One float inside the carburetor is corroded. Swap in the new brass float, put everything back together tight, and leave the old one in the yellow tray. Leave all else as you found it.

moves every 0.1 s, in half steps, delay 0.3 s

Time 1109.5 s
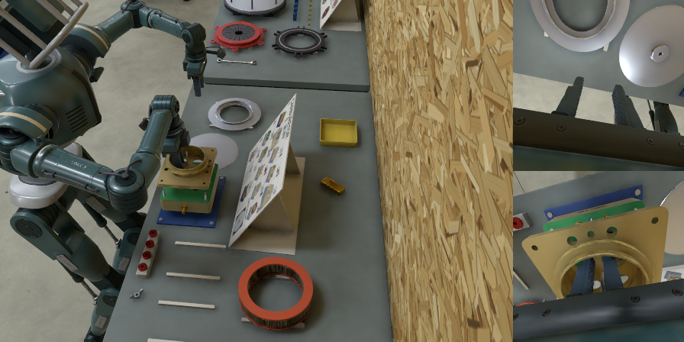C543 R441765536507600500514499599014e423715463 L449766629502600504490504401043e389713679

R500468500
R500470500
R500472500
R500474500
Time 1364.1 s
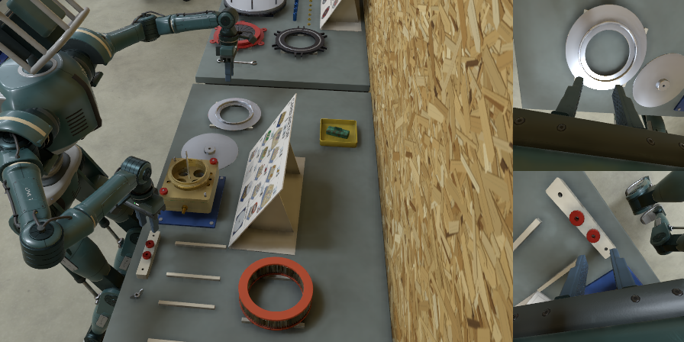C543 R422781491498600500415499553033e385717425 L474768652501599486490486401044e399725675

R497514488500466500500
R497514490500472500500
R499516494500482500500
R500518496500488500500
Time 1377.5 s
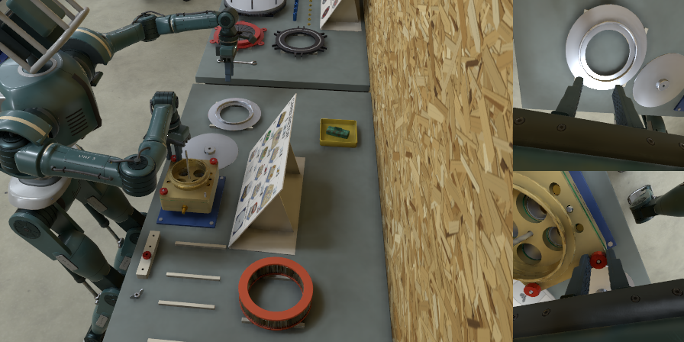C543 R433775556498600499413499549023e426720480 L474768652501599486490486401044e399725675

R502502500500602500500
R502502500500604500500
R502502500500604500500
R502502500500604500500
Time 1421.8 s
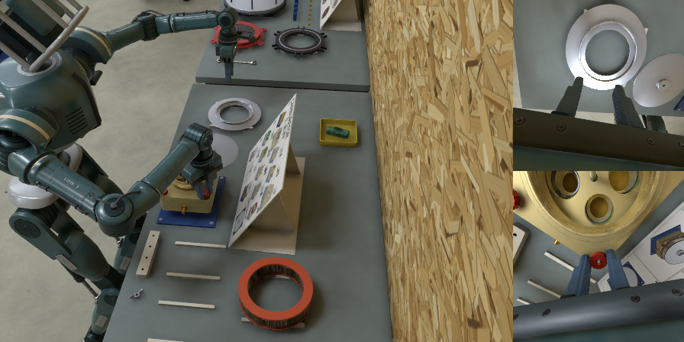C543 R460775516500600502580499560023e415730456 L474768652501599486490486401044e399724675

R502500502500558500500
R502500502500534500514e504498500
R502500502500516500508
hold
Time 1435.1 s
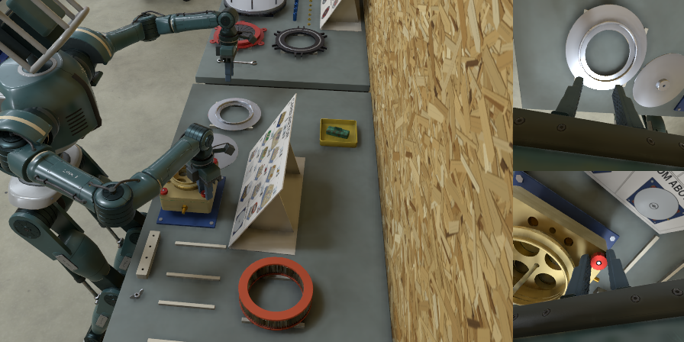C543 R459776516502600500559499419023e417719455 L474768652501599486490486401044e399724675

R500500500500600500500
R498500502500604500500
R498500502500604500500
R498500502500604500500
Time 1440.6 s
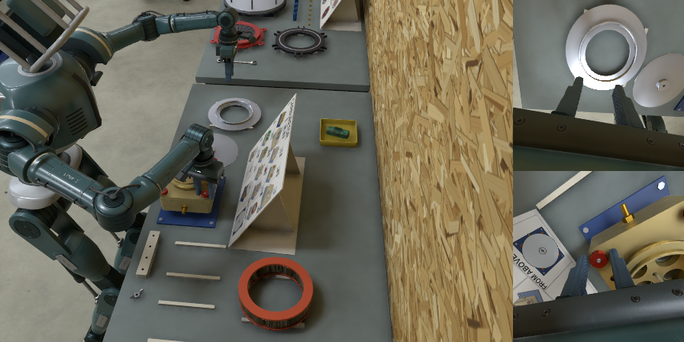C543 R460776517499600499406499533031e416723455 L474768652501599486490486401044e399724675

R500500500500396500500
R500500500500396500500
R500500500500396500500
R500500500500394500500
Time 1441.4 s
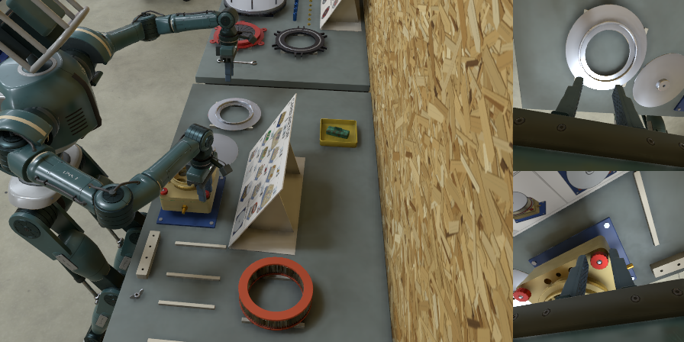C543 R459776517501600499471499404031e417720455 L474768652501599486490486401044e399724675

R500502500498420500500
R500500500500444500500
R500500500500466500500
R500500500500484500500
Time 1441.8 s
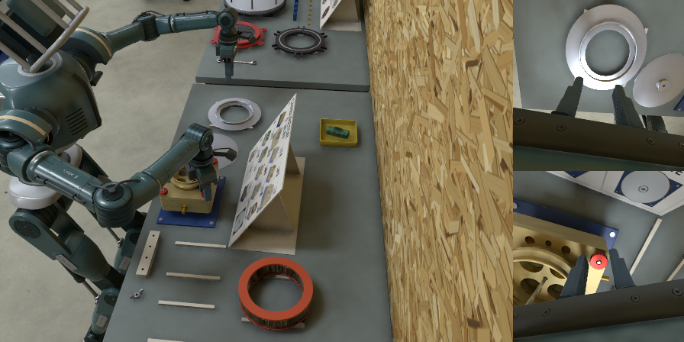C543 R459776516502600499543498410031e417719455 L474768652501599486490486401044e399724675

hold
hold
R500500500500500500468
hold
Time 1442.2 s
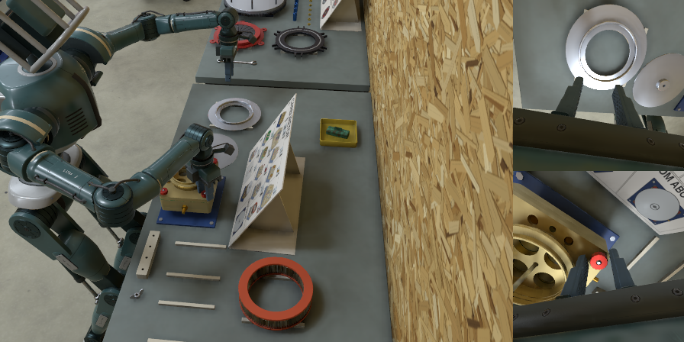C543 R459776516502600500563499422031e417719455 L474768652501599486490486401044e399724675

hold
hold
hold
hold
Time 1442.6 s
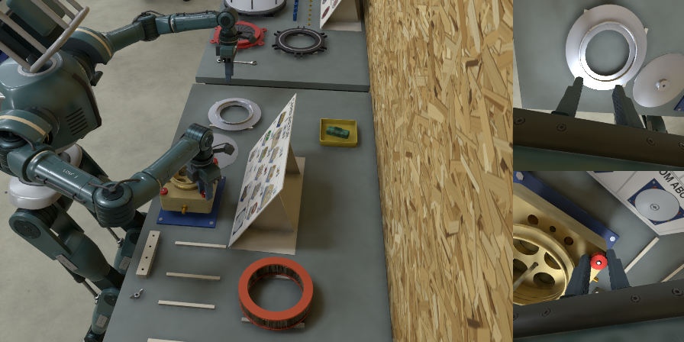C543 R459776516502600500563499422024e417719455 L474768652501599486490486401044e399724675

R500500500500512500500
R500500500500528500500
R500500500500548500500
R500500500500570500500
R500500500500588500500
R500500502500598500500
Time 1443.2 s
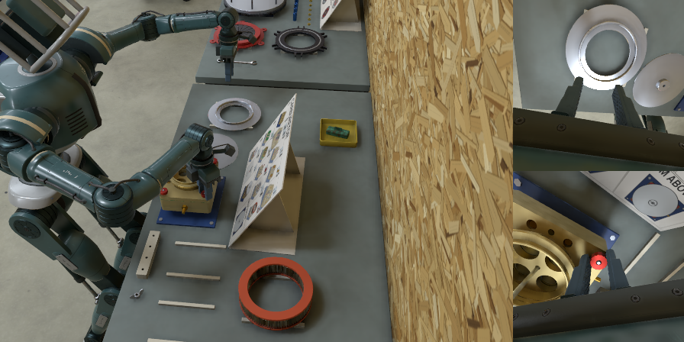C543 R459776516502600499554499416023e417719455 L474768652501599486490486401044e399724675

R500500502500604500500
R500500502500604500500
R498500502500604500500
R498500504500604500500
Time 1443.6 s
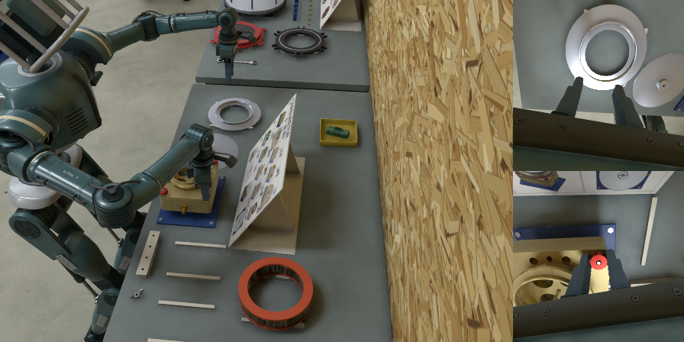C543 R459776516501600498494498400023e417720455 L474768652501599486490486401044e399724675

R500500504500604500500
R500500504500604500500
R500500504500606500500
R501500506502606500500
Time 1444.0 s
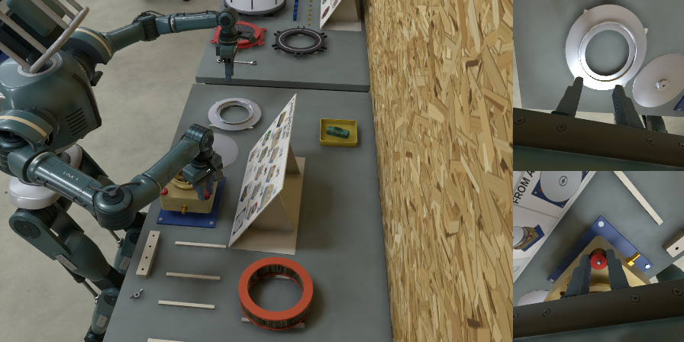C543 R459776517500600498424498435023e416721455 L474768652501599486490486401044e399724675

R501500506502604500500
R502500504500606500500
R502500504500606500500
R502500502500606498500
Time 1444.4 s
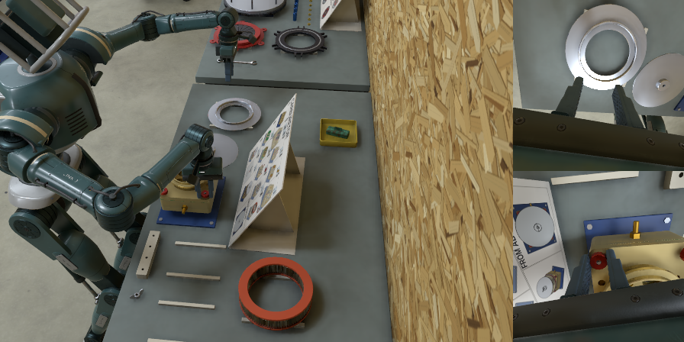C543 R460776517498600499400498510023e416723455 L474768652501599486490486401044e399724675

R502500502500606498500
R502500502500604498500
R502498502500602500500
R502498502502598500500
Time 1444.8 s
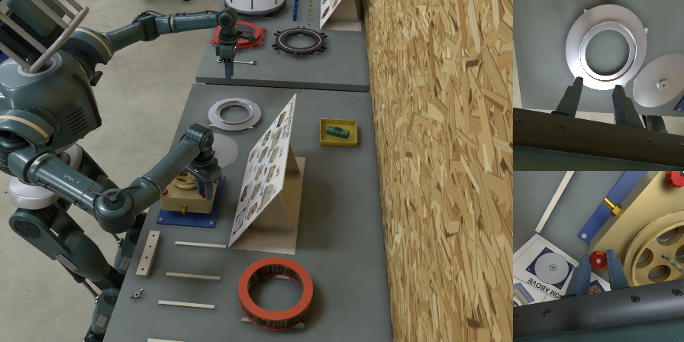C543 R460776517498600500438499578023e416725455 L474768652501599486490486401044e399724675

R502498502502590498500
R502498502500584498500
R502498502500578500500e502500502
R502498502500574500500
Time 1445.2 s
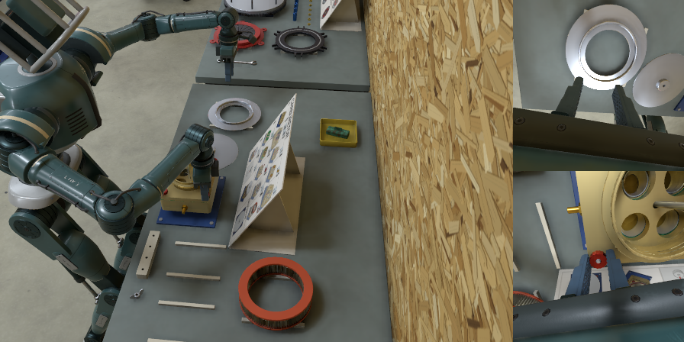C543 R461776516498600501510499600023e416727456 L474768652501599486490486401044e399724675

R502498502500572500500
R502498504500572500500
R502498504500572498500
R502498504502572498500
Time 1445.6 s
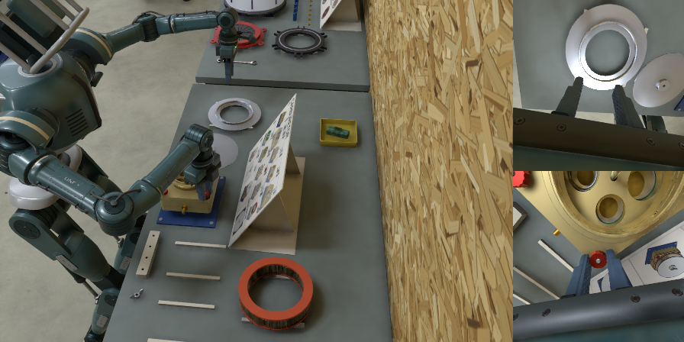C543 R460776516500600501563499578023e416728456 L474768652501599486490486401044e399725675

R502498504502574498500
R502498502502572500500
R502500502500564500500
R502500502500554498500
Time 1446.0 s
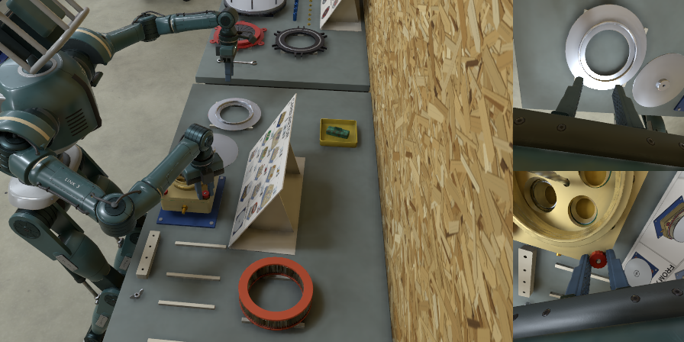C543 R460776515500600501594499535024e416730456 L474768652501599486490486401044e399725675

R504500500500540498500
R502500500500526500500
R502500500500514500500
hold
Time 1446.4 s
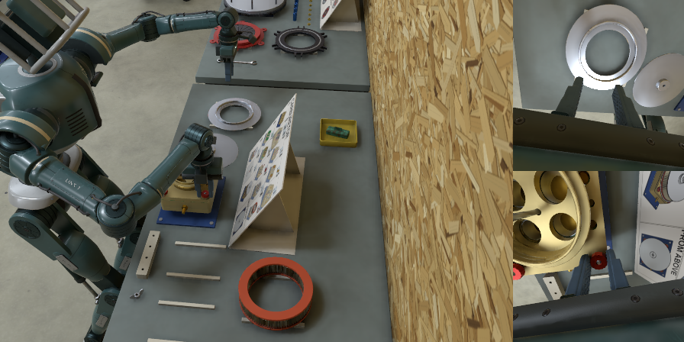C543 R459776516501600501599499489023e415731457 L474768652501599486490486401044e399725675

hold
R502500500500520500500
R502500500500534500500
R502500500500526500500
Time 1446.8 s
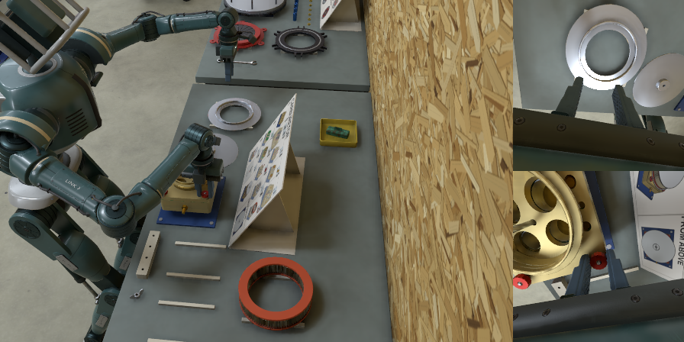C543 R459776516501600501597499478023e415732457 L474768652501599486490486401044e399725675

hold
hold
R502500500500500498515
R502500500500500500509
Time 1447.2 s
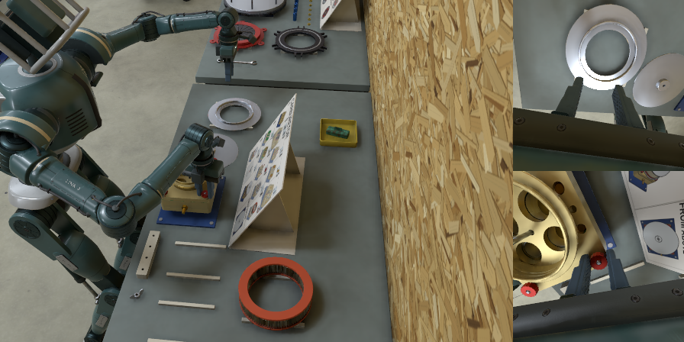C543 R459776516501600500593499463023e415732457 L474768652501599486490486401044e399725675

hold
hold
hold
hold
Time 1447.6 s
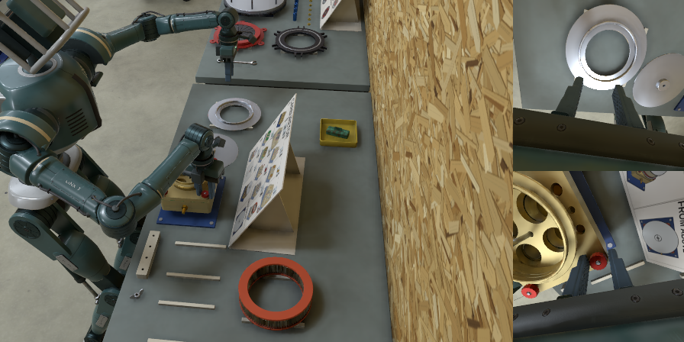C543 R460776516501600500592499462033e415732458 L474768652501599486490486401044e399725675

hold
hold
hold
hold
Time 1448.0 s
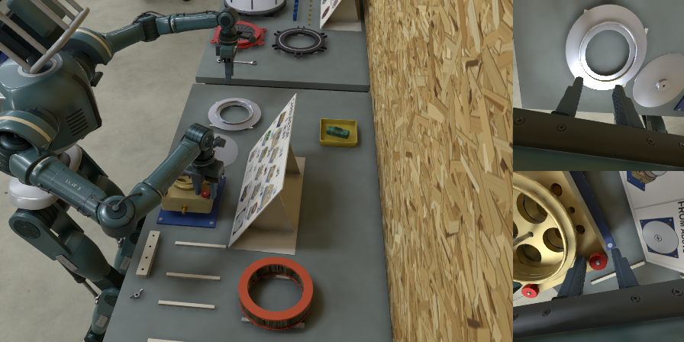C543 R460776516501600500592499462033e415732458 L474768652501599486490486401044e399725675

R500496500
R500492500
R500486500
R500480500
R500476500
R500474500
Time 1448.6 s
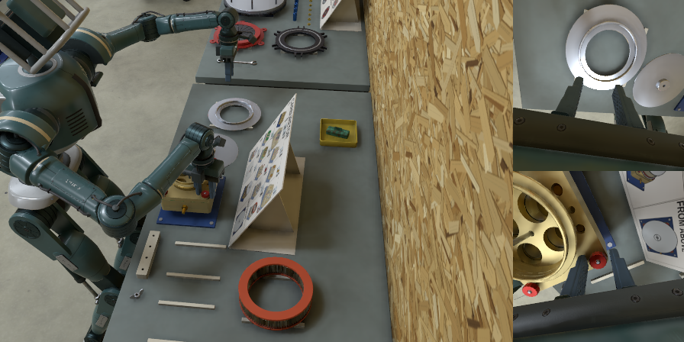C543 R460775516501600500592499462032e416732458 L474768652501599486490486401044e399725675

R500474496500496500500
R501478494500492500500
R505482487500484500500
R506486481500474500504
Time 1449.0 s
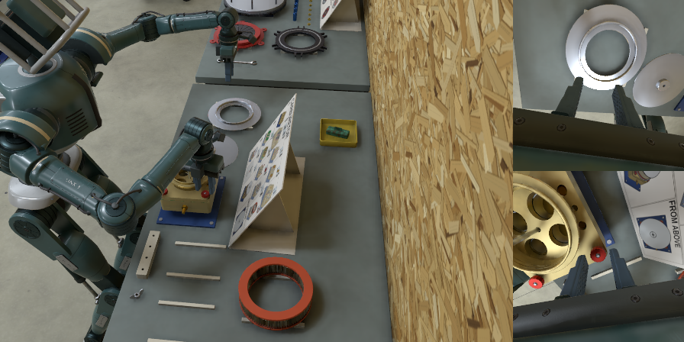C543 R460770516501600500592499462032e416730458 L474768652501599486490486401044e399725675

R505492477500468500500
R507496475500464500500e492480481
R507496473500462500497e491470477
R507494473500462500500
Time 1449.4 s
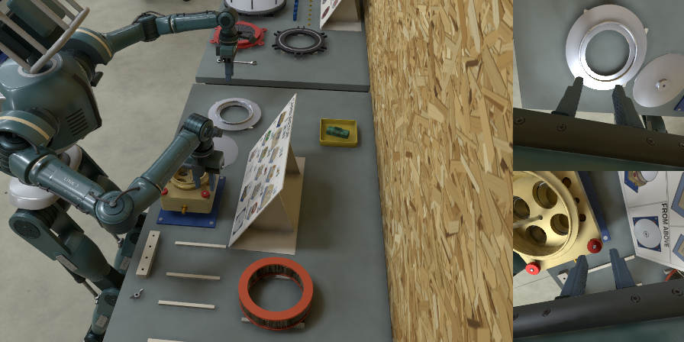C543 R460766513501600501597499474033e416727456 L474768652501599486490486401044e399725675

R507496473500464500500
R507496475500464500500
R507496475500462500500
R507496475500462500500
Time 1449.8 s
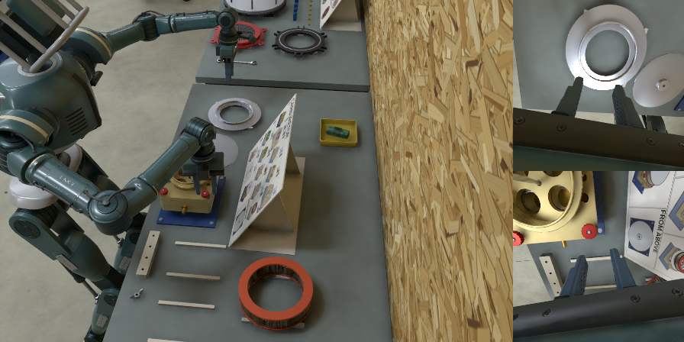C543 R462765507501600501600499502033e414723452 L474768652501599486490486401044e399724675

R507494473500464500505
R507494473500464500500
R507496473500462500500
R509498473500462498500
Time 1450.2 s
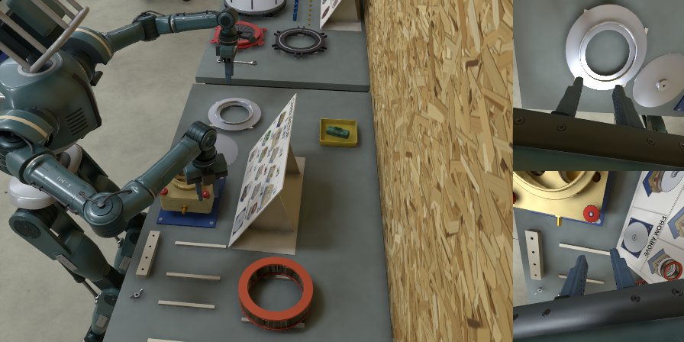C543 R464764502501600501595499531033e413721449 L474768652501599486490486401044e399724675

R511498473500464498500
R511500473500464500500
R513502472500464500503
R513502472500464500500
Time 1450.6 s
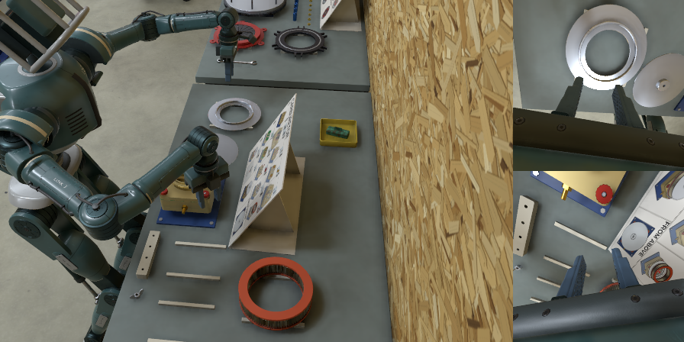C543 R466763496501600502582499557038e411720446 L474768652501599486490486401044e399724675

R513502474500464500500
R513504474500462500496
R513504472500462500500
R513502472500464500500
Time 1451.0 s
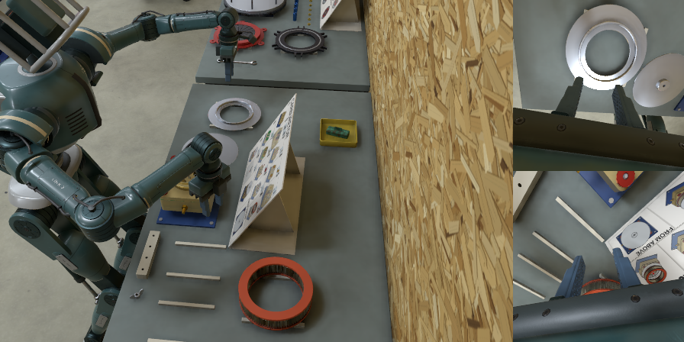C543 R469763490500600502564498577041e409719444 L474768652501599486490486401044e399724675

R513502472500464500500
R513502472500464498500
R513502472500464498500
R513504472498464500500
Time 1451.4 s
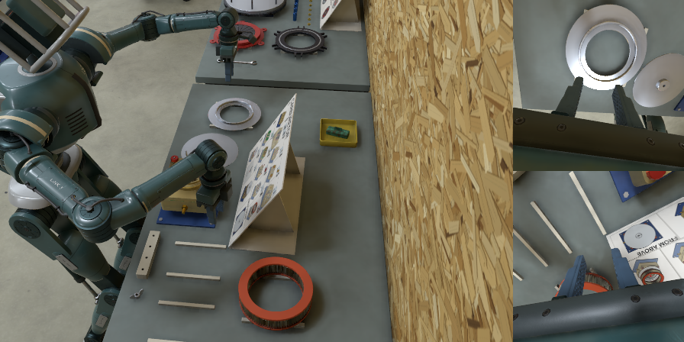C543 R472764484499600502539498592037e409719443 L474768652501599486490486401044e399724675

R513504474498464500504
R515502474500464500500
R513502472500464500500
R513504472500462500500
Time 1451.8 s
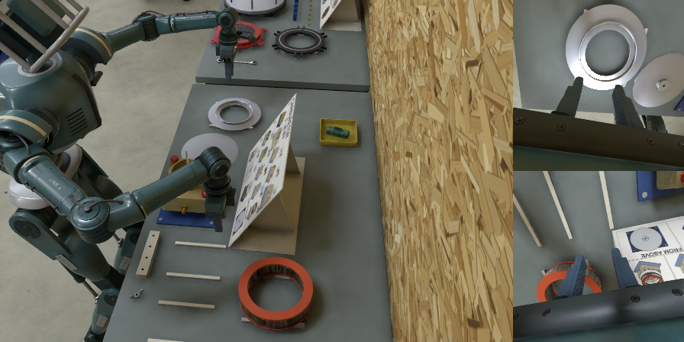C543 R475765478499600501512499599037e408718443 L474768652501599486490486401044e399724675

R513504472500464500500
R513502472500464500500
R513502472500464500500
R513502472500464498500
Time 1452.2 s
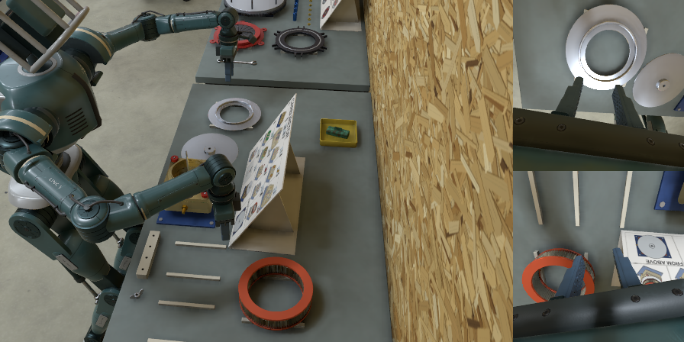C543 R478765472498600501484499599041e408718443 L474768652501599486490486401044e399724675

R513502474500464498500
R513502472500464500500
R513504472500462500500
R513506474500464500500
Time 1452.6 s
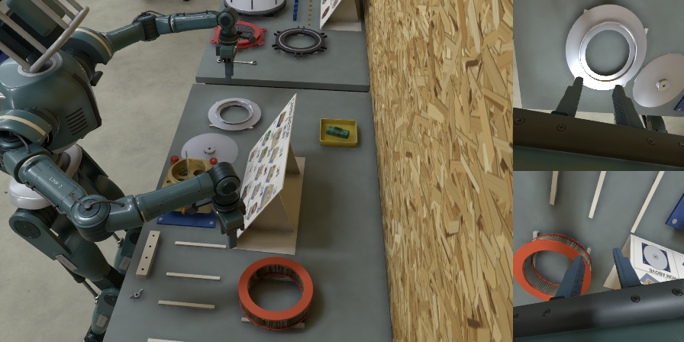C543 R481766466498600501457499590041e408717443 L474768652501599486490486401044e399724675

R513508474500464500500
R513512476500464500500
R511514477500466500500
R511516477500466500500
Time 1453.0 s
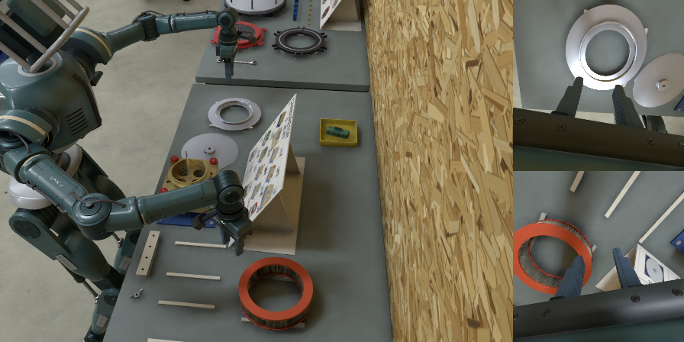C543 R483767461498600501434498575041e409717444 L474768652501599486490486401044e399724675

R511516477498464498500
R511516477498464498500
R511516477500466500500
R511516477500466500500
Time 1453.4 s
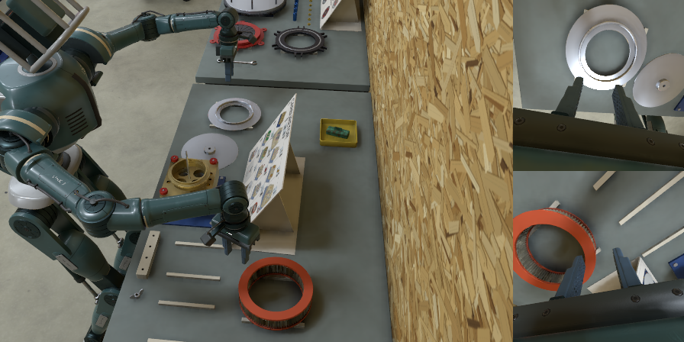C543 R486770455498600500416498554041e411717446 L474768652501599486490486401044e399724675

R510514479500470500500
R508512483500474500500
R505508489500480500500
R503506492500488500500
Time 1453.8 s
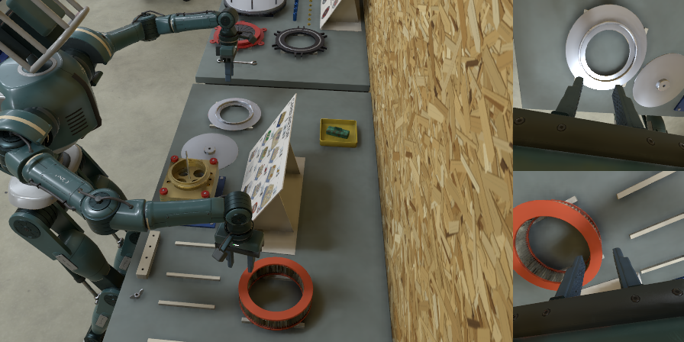C543 R488773450498600499405499530041e413718448 L474768652501599486490486401044e399724675

hold
hold
hold
Re498508496 L502506504498500500500e504514498
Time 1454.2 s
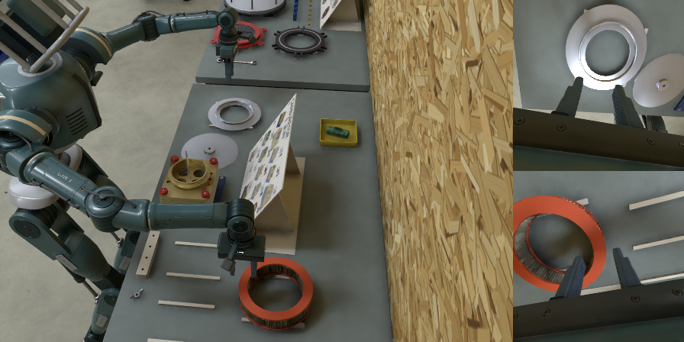C543 R489775447498600499401498515041e414718451 L474768652501599486490486401044e399724675

L505514509
L510526519496500500500
L513536529492500501500
L514548535490500501500
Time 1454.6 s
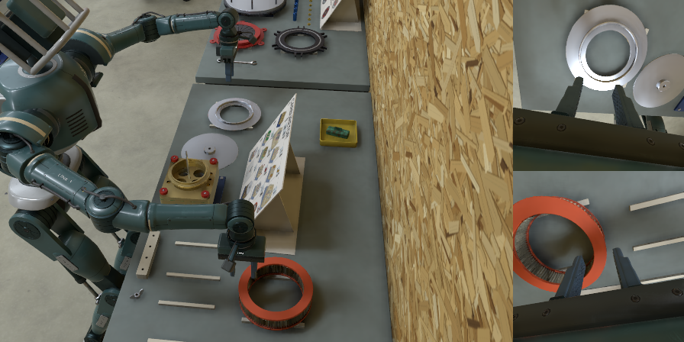C543 R489776447498600499401498515041e414719451 L475769653500599485490485402044e399725675

L518552536492500501500
L518552534492500501500
L515548526492500501500
L510540517
